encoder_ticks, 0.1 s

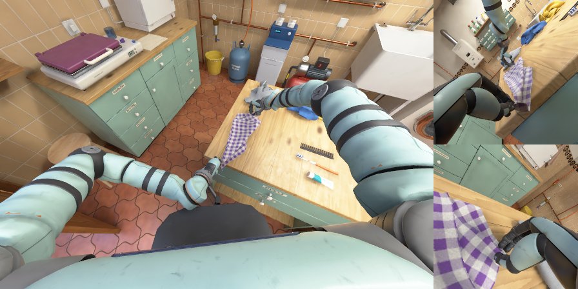R joints 84 33 -140 45 21 12 113, 652 -271 831, 3 1 -100, 95 30 3, 9, tips 13 32 102, 18 52 104, 4 55 104. L joints 58 28 -101 118 7 -90 125, 341 -40 860, 36 -21 -91, -78 46 -42, 0, tips 14 -42 102, 16 -46 105, 4 -37 101. Torso joints 310. Base. Head -6 54. Camera 96 -7 1425, 53 -6 -85, -10 -100 1
2999,2423,454,2557,2286,2186,3331,9,13,32,102,18,52,104,4,55,104,2704,2365,895,3386,2129,1020,3475,0,14,-42,102,16,-46,105,4,-37,101,310,0,0,2048,1983,2666

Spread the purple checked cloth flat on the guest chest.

2994,2419,452,2550,2285,2190,3331,29,12,18,105,18,60,105,4,60,105,2705,2365,895,3385,2130,1021,3475,0,16,-57,94,17,-28,97,4,-36,101,310,0,0,2048,1983,2666
